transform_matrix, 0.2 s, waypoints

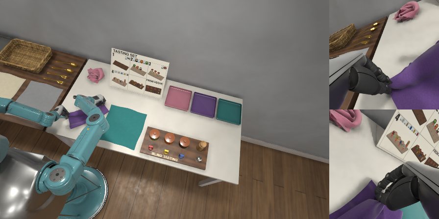R 600 -115 845, 0 0 -100, 85 -52 0, 0, tips 16 44 122, 26 53 125, 4 52 123. L 469 73 844, 11 -18 -98, -86 -51 0, 0, tips 12 -42 125, 22 -47 125, 4 -49 126. Base. Camera 36 -581 2051, 46 0 -89, 18 -98 10
right matrix: 0.521 0.853 0.000 0.600 0.853 -0.521 -0.001 -0.115 -0.001 0.000 -1.000 0.845; gripper: 0.000; thumb: 0.016 0.044 0.122; index: 0.026 0.053 0.125; middle: 0.004 0.052 0.123
left matrix: 0.495 -0.862 0.109 0.469 -0.844 -0.507 -0.178 0.073 0.209 -0.004 -0.978 0.844; gripper: 0.000; thumb: 0.012 -0.042 0.125; index: 0.022 -0.047 0.125; middle: 0.004 -0.049 0.126
base: 0.000 0.000 0.000

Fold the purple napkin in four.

right matrix: 0.508 0.862 0.001 0.603 0.862 -0.508 -0.004 -0.112 -0.003 0.003 -1.000 0.843; gripper: 0.001; thumb: 0.016 0.038 0.123; index: 0.021 0.056 0.125; middle: 0.004 0.059 0.125
left matrix: 0.494 -0.862 0.114 0.474 -0.842 -0.507 -0.184 0.076 0.216 -0.005 -0.976 0.842; thumb: 0.016 -0.046 0.123; index: 0.021 -0.048 0.124; middle: 0.005 -0.050 0.125
